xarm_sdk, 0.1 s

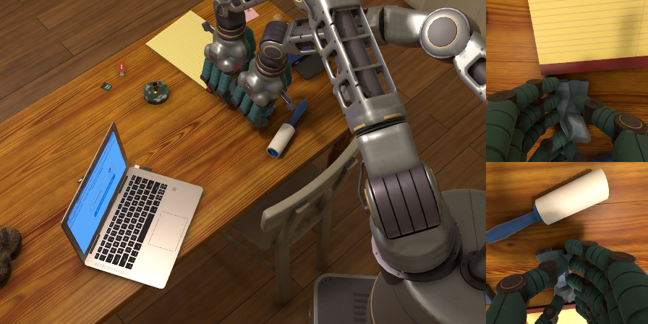R 602 489 47, 10 10 -99, -66 75 1, 0, tips 0 -12 229, 37 9 232, 0 15 234, -37 10 232. L 693 575 42, -2 -3 -100, 72 -69 0, 26, tips 0 28 232, 37 -26 234, 0 -26 235, -37 -26 234. Camera -635 497 1679, 54 2 -84, 6 -100 2
right.set_servo_cartesian([602.4, 489.0, 46.6, 179.7, 8.0, -138.9])
right.set_gripper_position(0)
right.move_thumb(0.0, -12.4, 228.6)
right.move_index(36.8, 8.6, 232.3)
right.move_middle(0.0, 15.3, 233.8)
right.move_ring(-36.8, 10.3, 232.2)
left.set_servo_cartesian([692.5, 575.2, 42.4, 179.8, 1.9, 46.0])
left.set_gripper_position(109)
left.move_thumb(0.0, 28.3, 231.5)
left.move_index(36.8, -25.8, 234.4)
left.move_middle(0.0, -25.9, 234.6)
left.move_ring(-36.8, -25.7, 234.2)

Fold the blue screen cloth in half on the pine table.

right.set_servo_cartesian([602.5, 489.1, 46.5, 179.7, 8.0, -138.9])
right.move_thumb(0.0, -7.8, 226.5)
right.move_index(36.9, 9.1, 231.5)
right.move_middle(0.0, 9.3, 231.7)
right.move_ring(-36.9, 10.8, 231.8)
left.set_servo_cartesian([693.0, 575.4, 32.0, 179.7, 1.6, 46.0])
left.set_gripper_position(110)
left.move_thumb(0.0, 28.2, 231.6)
left.move_index(36.9, -26.6, 234.5)
left.move_middle(0.0, -26.5, 234.5)
left.move_ring(-36.9, -26.4, 234.3)
